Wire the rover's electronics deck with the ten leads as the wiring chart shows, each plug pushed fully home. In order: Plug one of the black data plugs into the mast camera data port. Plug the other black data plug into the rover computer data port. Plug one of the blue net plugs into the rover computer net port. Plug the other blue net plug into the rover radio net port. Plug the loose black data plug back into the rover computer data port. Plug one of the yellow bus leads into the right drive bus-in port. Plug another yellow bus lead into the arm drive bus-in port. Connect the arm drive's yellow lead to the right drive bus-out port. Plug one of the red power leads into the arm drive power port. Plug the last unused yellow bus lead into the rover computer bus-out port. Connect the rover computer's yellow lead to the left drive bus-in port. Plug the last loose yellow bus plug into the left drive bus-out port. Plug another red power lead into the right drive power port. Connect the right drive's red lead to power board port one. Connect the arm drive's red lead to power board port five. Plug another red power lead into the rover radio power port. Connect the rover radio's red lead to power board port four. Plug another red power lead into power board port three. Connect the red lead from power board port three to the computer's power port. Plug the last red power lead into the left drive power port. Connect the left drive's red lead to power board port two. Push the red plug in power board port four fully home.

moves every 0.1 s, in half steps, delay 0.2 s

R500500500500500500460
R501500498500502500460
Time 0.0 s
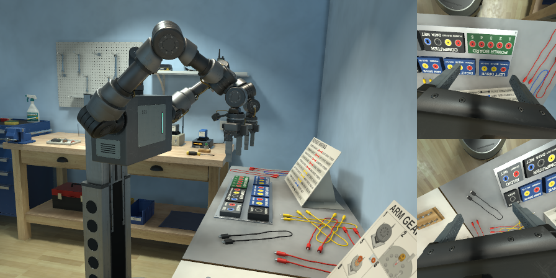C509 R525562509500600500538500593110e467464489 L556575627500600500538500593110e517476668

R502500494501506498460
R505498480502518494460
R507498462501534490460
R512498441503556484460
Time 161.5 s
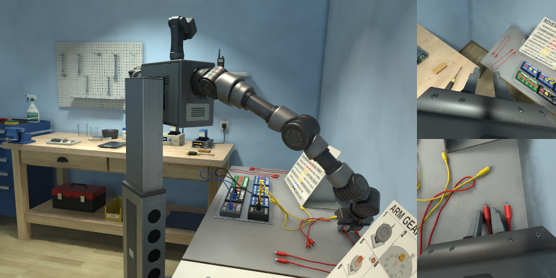C509 R632628509501576565600500498012e578534490 L494526726569571516522500403032e388484728

R503500503
R494486506
R484460509
R470430508e505378443
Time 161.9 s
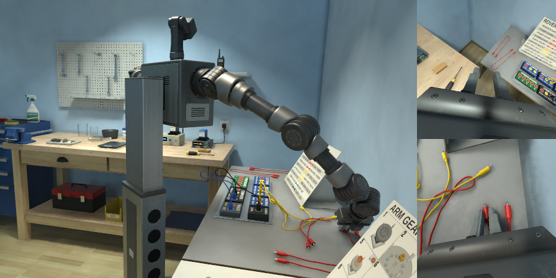C509 R632628509502577564600500498012e578534489 L494526726569571516522500403032e388484728

R460412511e488376432
R464410513499500504500e472398435
R477408511497502508500e466420446
R490392509496504511500
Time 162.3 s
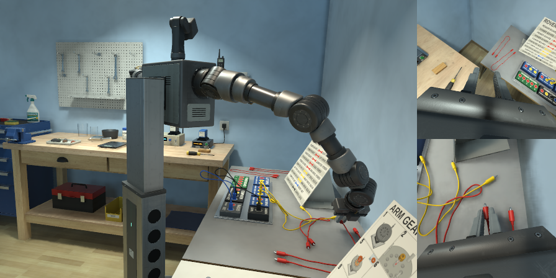C509 R627616512503577564600499497012e578510477 L495526726569571516523500403032e388484728

R490376511492506516500
R476368521485510524500
R453370537477514536500
R425382556469520546500
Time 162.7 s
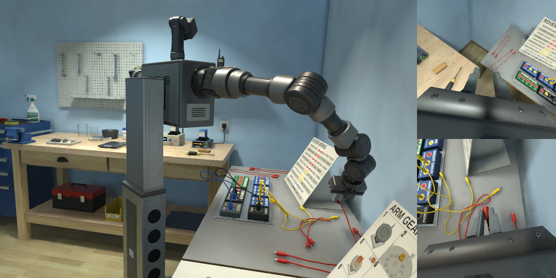C509 R624595513499579561600506493012e569499467 L495526726569571516523500403032e388484728

R405400571460526554500
R391422583452530558500
R384444589446534557500
R381466592443536554500
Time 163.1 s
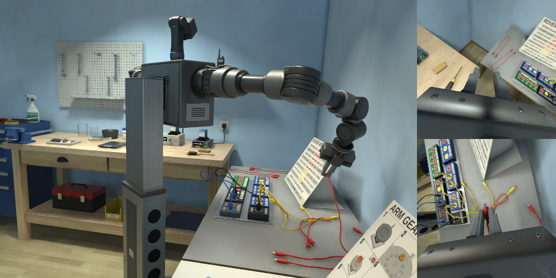C509 R609574524483588544592531474011e569496467 L494525726569571516523500403032e388484728

R376482594440536551500e583482588
R373498591439536548500e588470607
R371510590435536545500e592456630
R371528590430536541500e593468658
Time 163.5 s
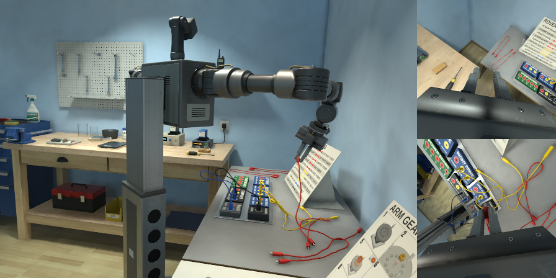C509 R590569539462590521572543445011e580495477 L495525726569571516523500403032e388484728

R378544589427534538500e585500682
R394568579427532534500
R414590563434528530500
R444620540453520520500
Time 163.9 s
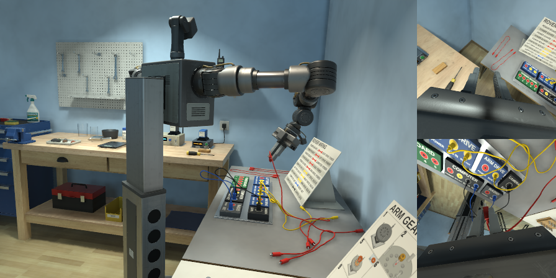C509 R566573556441580493546527415012e596489506 L494526726569571516523500403032e388484728

R470638519473512512500
R490644505488506504500
R500626500496502501500
R510594497
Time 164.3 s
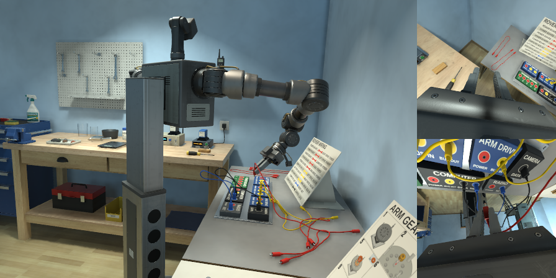C509 R554594564428565477532501405012e602506533 L495526726569571516523500403032e388484728

R518556496
R534524493
R539508490
R535502491
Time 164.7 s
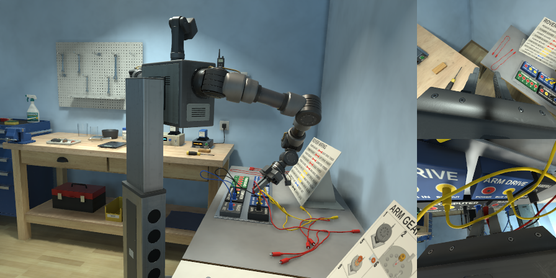C509 R555613564427564476531500405012e600519541 L495526726569571516522500403032e388484728

R521502495
hold
hold
R500500500
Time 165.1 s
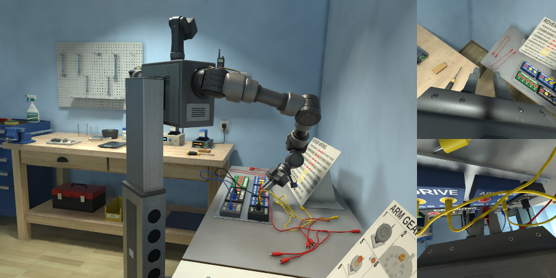C509 R562614562428565476531500405012e600518542 L494526726569571516523500403032e388484728

hold
hold
R501502498
R501504498
R501508498500502500500
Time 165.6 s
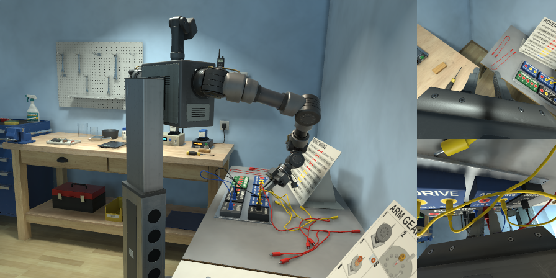C509 R562614562428565476531500405012e600518542 L494526726569571516523500403032e388484728

R500510500
R498512499
R498512499
R500514500
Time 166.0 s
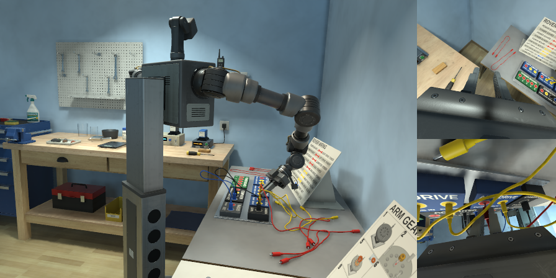C509 R562615562427565477530500405012e600519542 L494526726569571516522500403032e388484728

R498514499
R498516499
R498520499
R499520497
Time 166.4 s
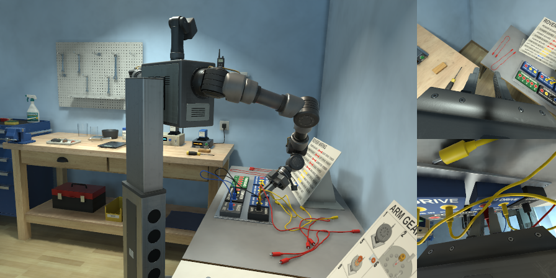C509 R562617562427564476530500405012e599521543 L494526726569571516522500403032e388484728

R499520497
R501500498
hold
hold
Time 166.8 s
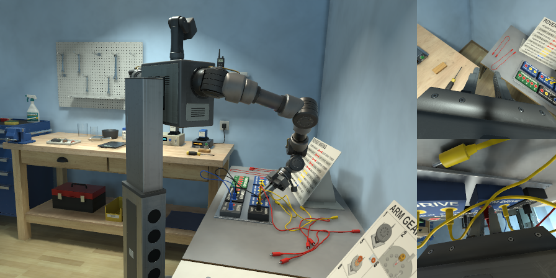C509 R562618562427564476530500405012e599522544 L494526726569571516523500403032e388484728

hold
hold
hold
R501500498500500500515
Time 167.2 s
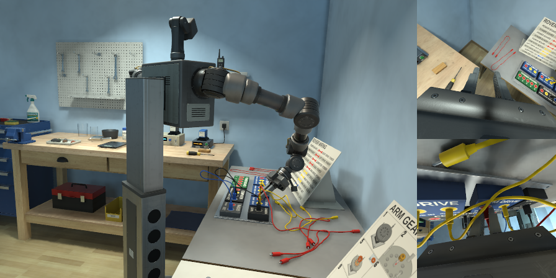C509 R562618562427565477530500405012e599521543 L494526726569571516522500403032e388484728

hold
hold
hold
hold
hold
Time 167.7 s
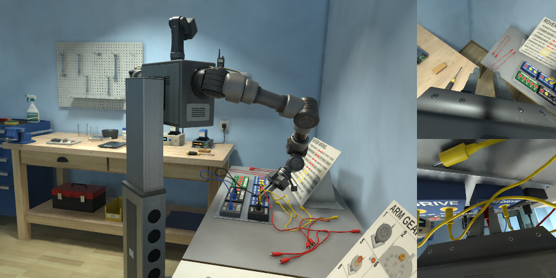C509 R562618562427565477530500405012e599521543 L494526726569571516523500403032e388484728

hold
R500500500
hold
hold
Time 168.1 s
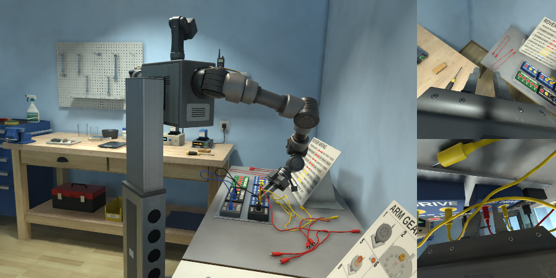C509 R562618562427565477530500405026e599521543 L495525726569571516522500403032e388484728

R503496503
R511492504
R529478508
R552460514
R566448519
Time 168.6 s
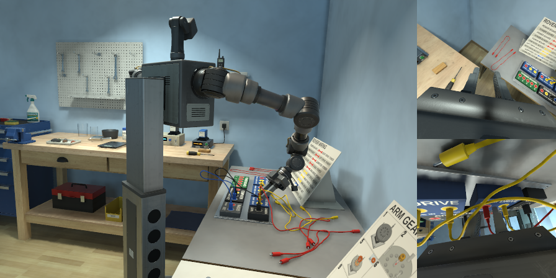C509 R563617563427565477530500405026e599521543 L494526726569571516522500403032e388484728

R564446522
R547450516504498499500
R526452509513494500500
R515442501529490497500
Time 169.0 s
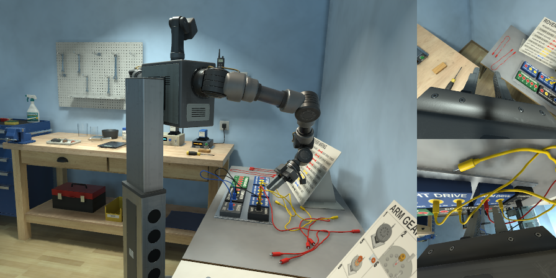C509 R575607566427565477530500405026e601512549 L494526726569571516523500403032e388484728

R513420500548482496500
R514394503568476492500
R509376505585468487500
R506382506593462482500
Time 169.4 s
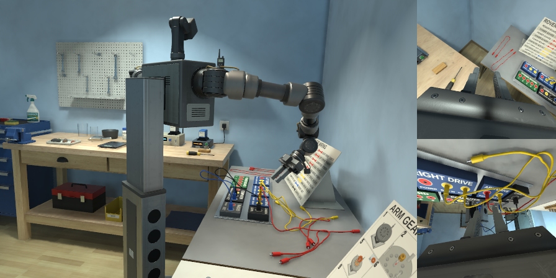C509 R578595567430570486538520410027e602500533 L495526726569571516522500403032e388484728

R507404505595458476500e459448346
R511440504595456472500e453480363
R516474503593458465500e447502373
R518516502590458460500
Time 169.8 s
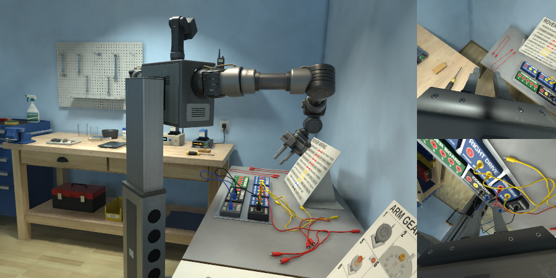C509 R579576568439578511559555441027e598490510 L494526726569571516522500403032e388484728

R520552503588460454500
R517588500585460449500
R515614499580464446500
R514628496572470445500
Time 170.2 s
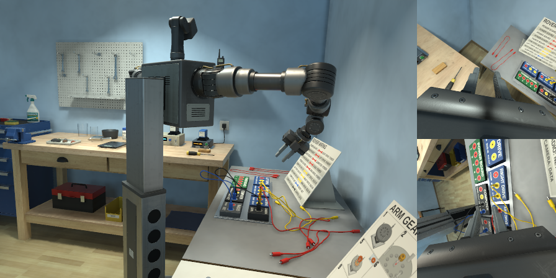C509 R582576569451576543583555498027e588493490 L494525726569571516522500403032e388484728

R516624497560478451500
R511612498545484463500
R506600500528490476500
R503580499513496486500
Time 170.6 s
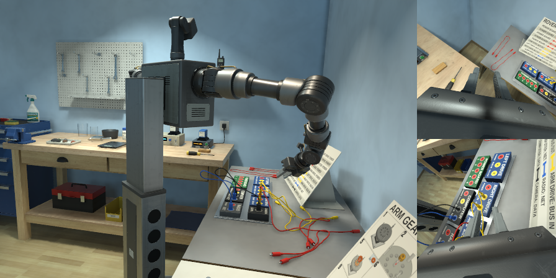C509 R585598569463563568592516536027e585505486 L494525726569571516522500403032e388484728

R500552500
R500524500
R500508500500500500500
hold
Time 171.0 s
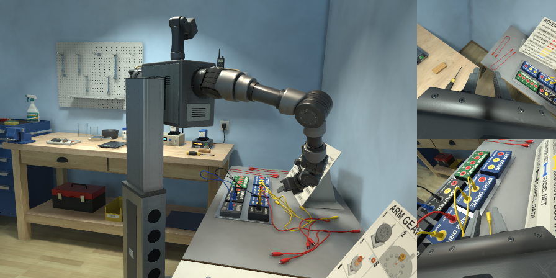C509 R587614569467558574591500541027e587516492 L495526726569571516522500403032e388484728

R498502499
hold
hold
hold
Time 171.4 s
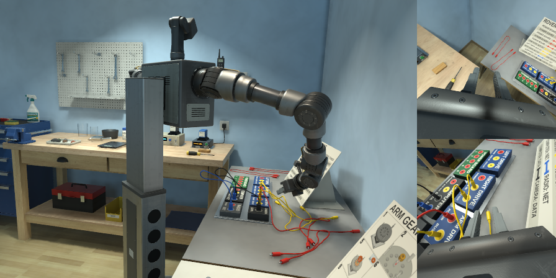C509 R587614569467558574591500541027e587516492 L494526726569571516522500403032e388484728

R497508509
R493518519502498501500
R494534523
R496544518
R499550510
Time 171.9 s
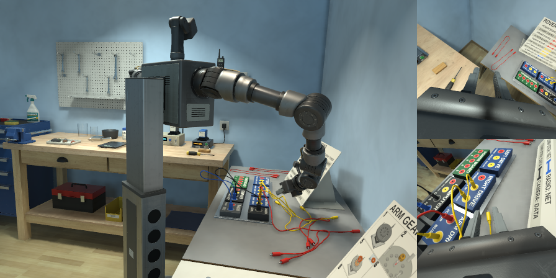C509 R586616571466557575591500542027e588519495 L494525726569571516522500403032e388484728

R499548502
R498538499
R498524499
hold
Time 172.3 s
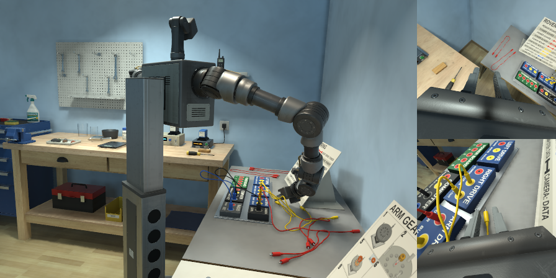C509 R585626573466557575591500542027e588526500 L494526726569571516522500403032e388484728

R500504500
hold
hold
R500500500500500500474
hold
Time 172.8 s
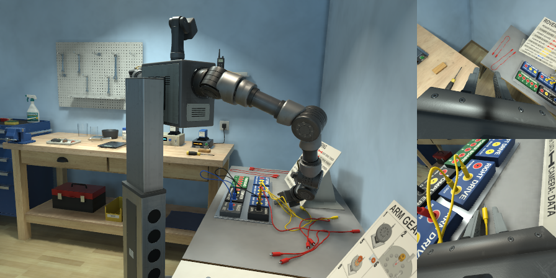C509 R585628573466557575591500542027e588527500 L494526726569571516523500403032e388484728

hold
hold
hold
hold
